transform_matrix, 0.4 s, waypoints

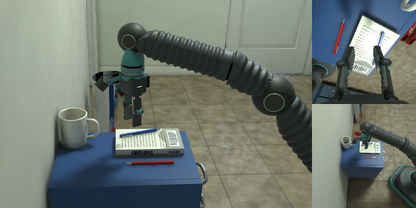R 635 292 113, -1 0 -100, 96 -29 -1, 38. Camera -9 985 610, 57 -70 -43, -77 -64 3
matrix: 0.292 0.956 -0.005 0.635 0.956 -0.292 0.000 0.292 -0.001 -0.005 -1.000 0.113; gripper: 0.038

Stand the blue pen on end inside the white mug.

matrix: 0.445 0.896 -0.001 0.669 0.896 -0.445 0.003 0.285 0.002 -0.002 -1.000 0.096
